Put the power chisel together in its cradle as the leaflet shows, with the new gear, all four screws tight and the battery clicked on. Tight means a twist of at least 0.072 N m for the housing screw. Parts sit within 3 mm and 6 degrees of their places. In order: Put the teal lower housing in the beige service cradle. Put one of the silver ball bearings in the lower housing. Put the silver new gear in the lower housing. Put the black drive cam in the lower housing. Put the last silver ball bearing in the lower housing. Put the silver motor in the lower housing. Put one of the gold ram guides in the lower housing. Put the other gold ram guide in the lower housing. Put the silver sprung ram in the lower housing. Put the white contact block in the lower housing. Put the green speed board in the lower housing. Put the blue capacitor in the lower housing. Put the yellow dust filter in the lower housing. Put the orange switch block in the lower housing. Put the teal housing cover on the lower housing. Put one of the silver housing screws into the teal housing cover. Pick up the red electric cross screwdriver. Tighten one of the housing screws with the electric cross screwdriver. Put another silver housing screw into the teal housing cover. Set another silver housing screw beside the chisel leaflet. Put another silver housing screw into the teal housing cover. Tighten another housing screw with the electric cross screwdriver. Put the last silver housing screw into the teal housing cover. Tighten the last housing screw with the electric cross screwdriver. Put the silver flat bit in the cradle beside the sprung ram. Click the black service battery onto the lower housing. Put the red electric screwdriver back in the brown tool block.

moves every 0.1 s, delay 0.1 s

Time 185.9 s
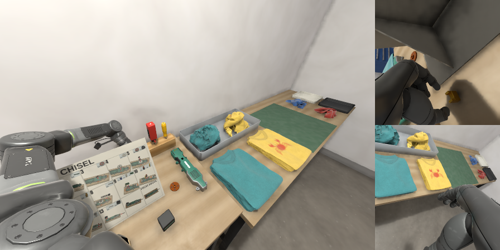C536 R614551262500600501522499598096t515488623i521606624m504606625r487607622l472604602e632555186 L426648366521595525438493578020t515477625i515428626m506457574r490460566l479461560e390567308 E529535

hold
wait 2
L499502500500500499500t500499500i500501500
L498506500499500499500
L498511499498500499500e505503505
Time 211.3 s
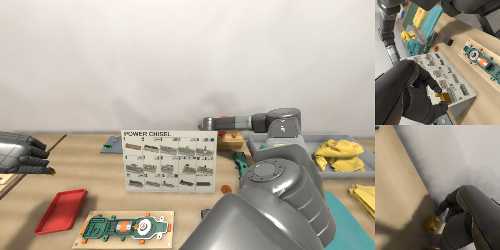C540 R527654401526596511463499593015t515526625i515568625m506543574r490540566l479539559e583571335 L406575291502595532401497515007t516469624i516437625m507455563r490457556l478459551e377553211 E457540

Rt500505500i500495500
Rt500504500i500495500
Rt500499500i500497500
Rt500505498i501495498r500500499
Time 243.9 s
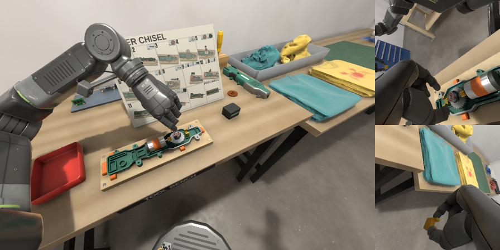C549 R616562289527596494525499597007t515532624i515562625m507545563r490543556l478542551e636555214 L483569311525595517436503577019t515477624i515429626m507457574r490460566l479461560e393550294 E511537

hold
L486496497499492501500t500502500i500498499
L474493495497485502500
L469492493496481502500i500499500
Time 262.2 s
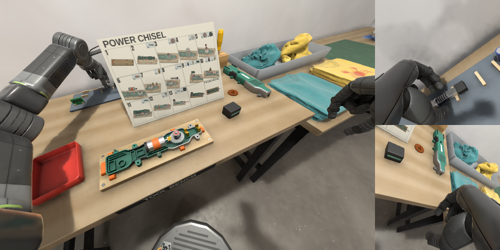C549 R583556297509600501498499600018t515524624i515570625m506543574r490541566l478539559e634545229 L392582393501600501542500409030t515476625i524431625m506431625r490460566l479461560e393550294 E511537

hold
hold
L499499499
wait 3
L500501499
L499503500
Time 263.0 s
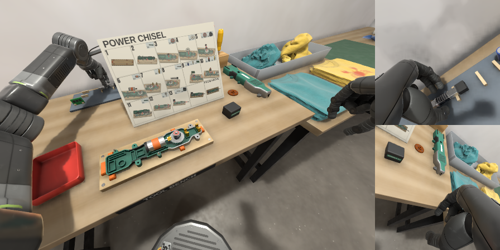C549 R583556297509600501498499600018t515524624i515570625m506543574r490541566l478539559e634545229 L391583393501600501542500409030t515476625i524431625m506431625r490460566l479461560e393550294 E511537

L499506501
L499507501
L500506500
L500504499
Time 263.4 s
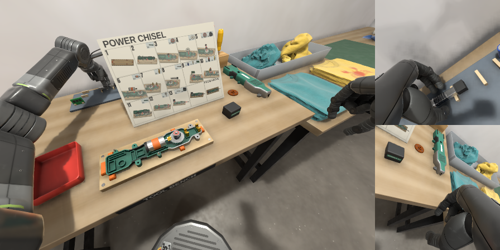C549 R583556297509600501498499600018t515524624i515570625m506543574r490541566l478539559e634545229 L391586394501600501542500409030t515476625i524431625m506431625r490460566l479461560e393552294 E511537

L500501498
hold
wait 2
Lt500494500i500504500m500505500
hold
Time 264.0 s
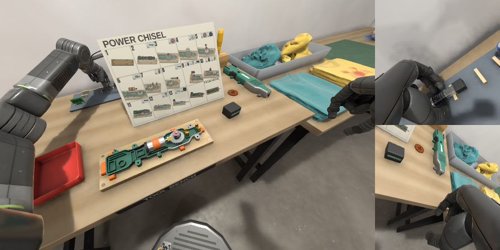C549 R583556297509600501498499600018t515524624i515570625m506543574r490541566l478539559e634545229 L391586394501600501542500409030t515476625i524431625m506431625r490460566l479461560e393552294 E511537

Lt500494500i500505500m500505500
Lt500495500i500505500m500505500
Lt500496500i500505500m500505500
Lt500495500i500505500m500505500
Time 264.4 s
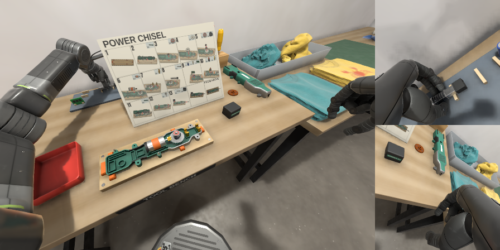C549 R583556297509600501498499600018t515524624i515570625m506543574r490541566l478539559e634545229 L391586394501600501542500409016t515468625i524437625m506438625r490460566l479461560e393552294 E511537

Lt500495500i500505500m500505500
Lt500495500i500505500m500503500
Lt500500499m500500499
Lt501489496i499504498m500505497r500500499l500500499
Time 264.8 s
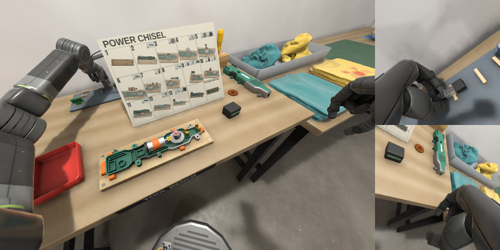C549 R583556297509600501498499600018t515524624i515570625m506543574r490541566l478539559e634545229 L391586394501600501542500409009t515466625i524442626m506441626r490460566l479461560e393552294 E511537

Lt502480492i498508496m500510495r500500497l500500497
Lt503472489i498511495m499513494
Lt503474490m499512495r500500497l501500497
L500496499t501482494i498508497m499508497r500500497l501499497
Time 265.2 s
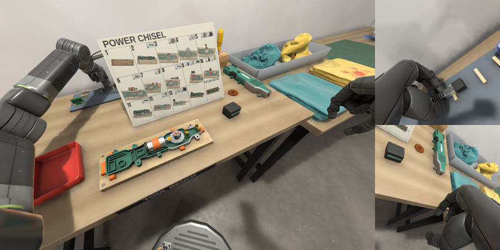C549 R583556297509600501498499600018t515524624i515570625m506543574r490541566l478539559e634545229 L391586394501600501542500409006t516464624i524442625m506442625r490460563l479461557e393552294 E511537

L500494499
L500491499r500500497l500500498
L500489498r500499497l500500498e501492500
L500487497
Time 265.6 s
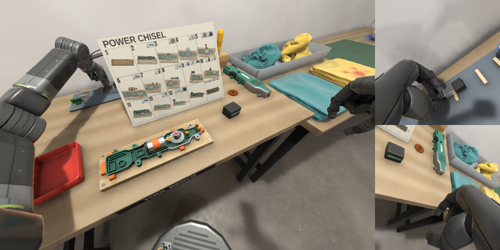C549 R583556297509600501498499600018t515524624i515570625m506543574r490541566l478539559e634545229 L391584394501600501542500409007t515464624i523442625m506442625r490460560l479460554e393551294 E511537

L500486497t502481493i499509497m499509496r500499498l500499498
L501488498t502479491i499511496m499510495r500499498l500499498
L501490499t503476490m499512494
Li498512495r500499499l500499499
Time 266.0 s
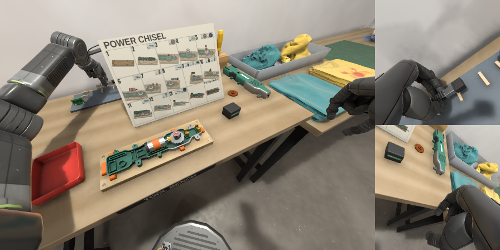C549 R583557297509600501498499600018t515524624i515570625m506543574r490541566l478539559e634545229 L391580394501600501542500409007t515463624i524442625m506442625r490459557l478459552e393549294 E511537

Lt503476490r500499499
hold
hold
L496487492500501500500
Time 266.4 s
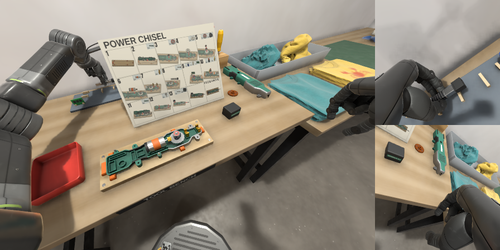C549 R583556297509600501498499600018t515524624i515570625m506543574r490541566l478539559e634545229 L391580393501600501542500409006t515463624i524442625m506442625r490458556l478458551e393549294 E511537

L490475484500502500500
L486463475500503500500
L486460468500505500500
L491466461500507500500
